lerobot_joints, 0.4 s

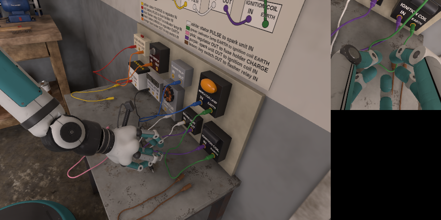R joints 56 19 124 108 33 -21, 497 -415 111, 79 -24 -57, -49 -80 -34, 28, tips 0 -22 146, 21 -7 146, 13 18 147, -13 18 146, -21 -7 147. Torso joints 563. Base. Camera 216 -711 553, 59 55 -59, 71 -70 5
{"j1.pos": 56.0, "j2.pos": 18.8, "j3.pos": 123.8, "j4.pos": 107.8, "j5.pos": 32.9, "j6.pos": -21.3, "grip.pos": 17, "thumb_x.pos": 0.0, "thumb_y.pos": -21.9, "thumb_z.pos": 146.5, "index_x.pos": 20.9, "index_y.pos": -6.9, "index_z.pos": 146.5, "middle_x.pos": 12.6, "middle_y.pos": 17.6, "middle_z.pos": 146.5, "ring_x.pos": -12.6, "ring_y.pos": 17.8, "ring_z.pos": 146.5, "little_x.pos": -21.0, "little_y.pos": -6.7, "little_z.pos": 147.0, "t1.pos": 562.5, "forward.pos": 0.0, "left.pos": 0.0, "turn_left.pos": 0.0}

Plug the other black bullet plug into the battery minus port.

{"j1.pos": 52.1, "j2.pos": 13.5, "j3.pos": 127.3, "j4.pos": 112.0, "j5.pos": 20.1, "j6.pos": -12.3, "grip.pos": 22, "thumb_x.pos": 0.0, "thumb_y.pos": -24.9, "thumb_z.pos": 146.5, "index_x.pos": 23.4, "index_y.pos": -7.4, "index_z.pos": 146.5, "middle_x.pos": 14.1, "middle_y.pos": 20.1, "middle_z.pos": 146.5, "ring_x.pos": -14.6, "ring_y.pos": 20.8, "ring_z.pos": 146.5, "little_x.pos": -24.0, "little_y.pos": -7.7, "little_z.pos": 147.0, "t1.pos": 562.5, "forward.pos": -0.1, "left.pos": 0.0, "turn_left.pos": 0.0}
